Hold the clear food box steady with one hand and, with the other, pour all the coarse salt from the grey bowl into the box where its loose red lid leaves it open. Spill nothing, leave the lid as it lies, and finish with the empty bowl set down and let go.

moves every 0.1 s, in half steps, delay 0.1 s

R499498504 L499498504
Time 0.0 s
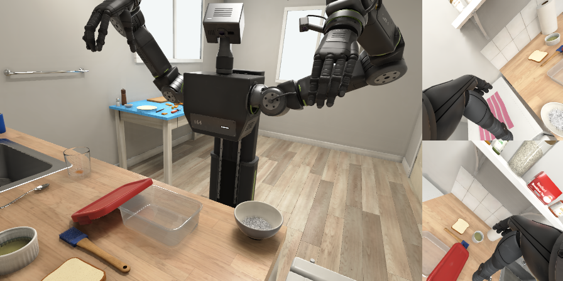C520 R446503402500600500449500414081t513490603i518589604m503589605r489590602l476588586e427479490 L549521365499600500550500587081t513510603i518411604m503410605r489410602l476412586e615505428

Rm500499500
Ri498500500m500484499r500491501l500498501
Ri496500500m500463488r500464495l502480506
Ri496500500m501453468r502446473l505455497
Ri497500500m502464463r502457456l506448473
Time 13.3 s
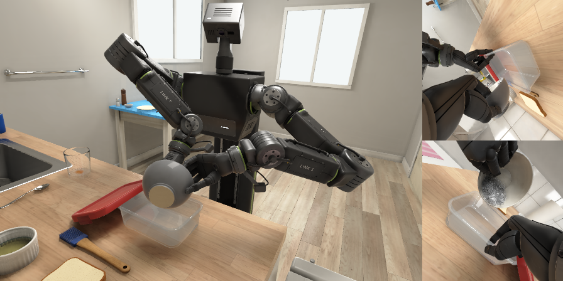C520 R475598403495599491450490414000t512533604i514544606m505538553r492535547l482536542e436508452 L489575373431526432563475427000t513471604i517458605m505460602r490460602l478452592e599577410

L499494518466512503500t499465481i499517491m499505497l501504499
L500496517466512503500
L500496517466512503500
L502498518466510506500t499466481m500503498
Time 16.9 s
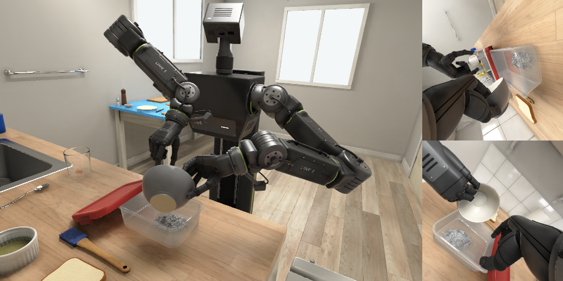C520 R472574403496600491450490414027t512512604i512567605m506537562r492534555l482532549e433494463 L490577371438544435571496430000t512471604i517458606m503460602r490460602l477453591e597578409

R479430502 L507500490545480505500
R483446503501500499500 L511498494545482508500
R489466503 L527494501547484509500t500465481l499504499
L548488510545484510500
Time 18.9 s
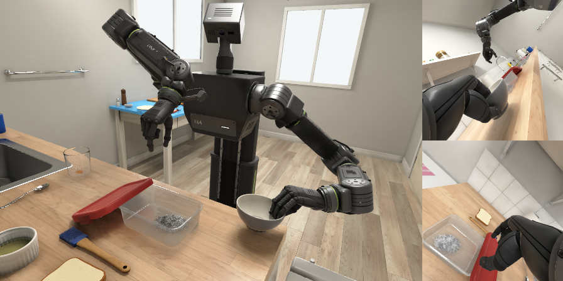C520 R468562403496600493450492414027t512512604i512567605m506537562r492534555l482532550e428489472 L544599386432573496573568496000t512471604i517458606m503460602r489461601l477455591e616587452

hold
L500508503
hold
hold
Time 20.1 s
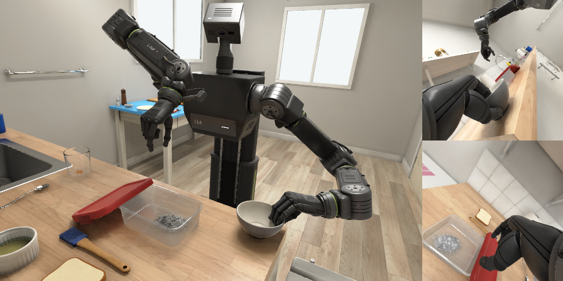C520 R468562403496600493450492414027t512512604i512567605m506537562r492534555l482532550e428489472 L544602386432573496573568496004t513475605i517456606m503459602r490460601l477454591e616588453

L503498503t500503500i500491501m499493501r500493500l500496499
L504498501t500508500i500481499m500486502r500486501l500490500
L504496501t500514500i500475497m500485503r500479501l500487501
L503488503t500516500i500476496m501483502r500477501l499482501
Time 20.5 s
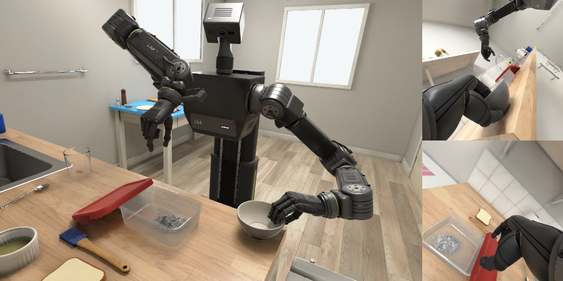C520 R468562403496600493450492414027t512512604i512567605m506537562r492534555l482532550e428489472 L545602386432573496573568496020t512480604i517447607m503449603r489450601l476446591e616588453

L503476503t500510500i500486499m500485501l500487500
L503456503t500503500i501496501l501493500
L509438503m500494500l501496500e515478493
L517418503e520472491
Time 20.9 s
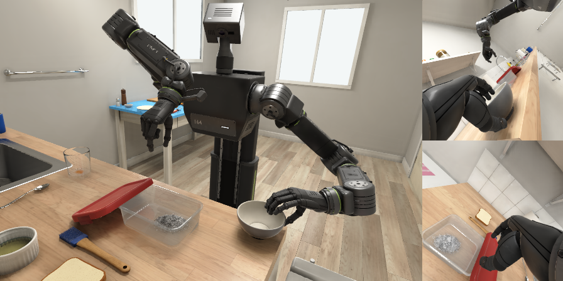C520 R468562403496600493450492414027t512512604i512567605m506537562r492534555l482532550e428489472 L545599386432573496573568496049t512492604i517429604m503433605r489431602l476431592e616587453

L527406504e522468491
L538400504e521468493
L547402503e520470494
L551416502e521464495
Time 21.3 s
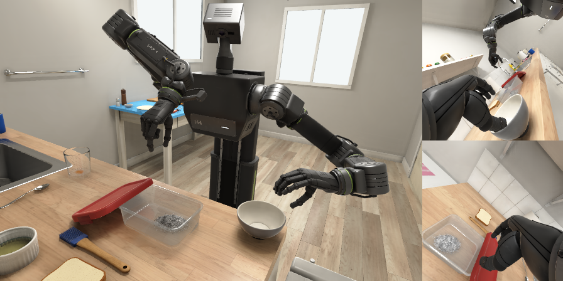C520 R468562403496600493450492414027t512512604i512567605m506537562r492534555l482532550e428489472 L549586386432573496573568496048t513491604i518430605m503430605r489430602l477428592e620583452

L548434502e523460500
L534458502e517468500
L518476504
hold
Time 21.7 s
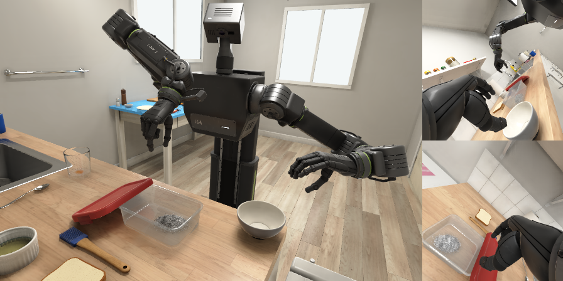C520 R468562403496600493450492414027t512512604i512567605m506537562r492534555l482532550e428489472 L557574386432573496573568496048t513491604i518430605m503430605r489430602l477428592e623577452

hold
hold
hold
hold
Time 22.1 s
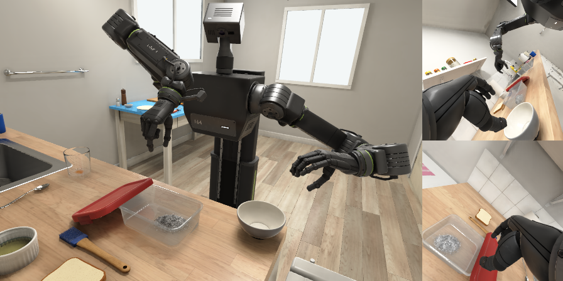C520 R468562403496600493450492414027t512512604i512567605m506537562r492534555l482532550e428489472 L558573386432573496573568496048t513491604i518430605m503430605r489430602l477428592e623576452

hold
hold
hold
hold
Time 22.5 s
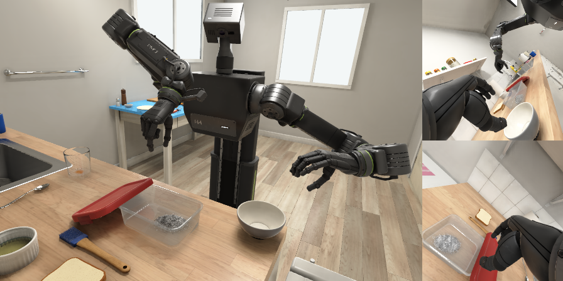C520 R468562403496600493450492414027t512512604i512567605m506537562r492534555l482532550e428489472 L558573386432573496573568496048t513491604i518430605m503430605r489430602l477428592e623576452

hold
hold
hold
hold
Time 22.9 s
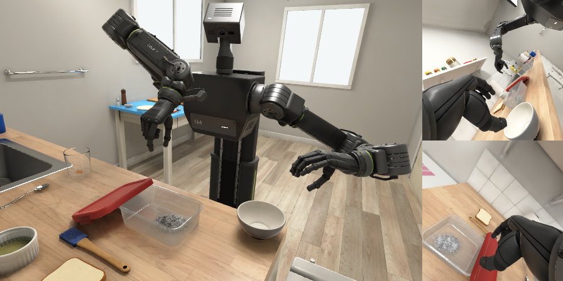C520 R468562403496600493450492414027t512512604i512567605m506537562r492534555l482532550e428489472 L558573386432573496573568496048t513491604i518430605m503430605r489430602l477428592e623576452

hold
hold
hold
hold
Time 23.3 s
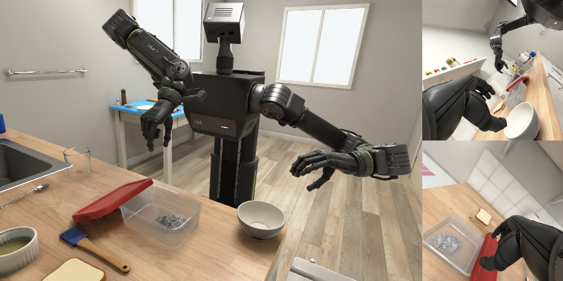C520 R468562403496600493450492414027t512512604i512567605m506537562r492534555l482532550e428489472 L558573386432573496573568496048t513491604i518430605m503430605r489430602l477428592e623576452

done
